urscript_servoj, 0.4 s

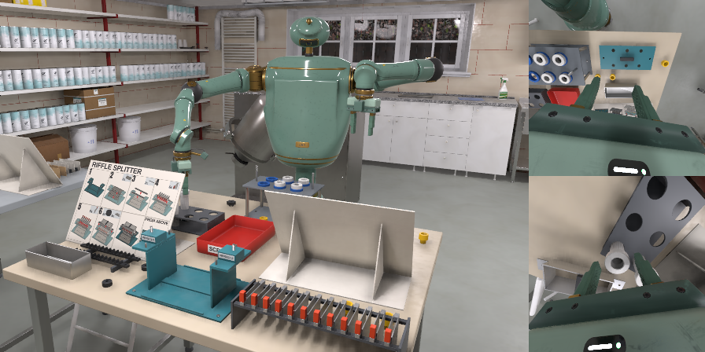R joints 81 50 -111 69 -105 71 -123, 492 -409 135, 0 0 -100, 85 53 0, 60. L joints 111 57 -104 119 134 -106 69, 381 251 375, 0 0 -100, 42 91 0, 58. Torso joints 513. Base. Camera 2051 271 663, -94 -22 -27, -23 97 1
servoj([1.4149, 0.8766, -1.9409, 1.2071, -1.8377, 1.2391, -2.1391]) # right
rq_move(116) # right
servoj([1.9377, 0.9939, -1.8131, 2.0768, 2.3407, -1.8462, 1.2043]) # left
rq_move(121) # left
set_torso([0.513])
set_base([0.000, 0.000, 0.0000])

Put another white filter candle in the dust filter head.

servoj([1.4062, 0.8732, -1.9393, 1.2033, -1.8382, 1.2298, -2.1350]) # right
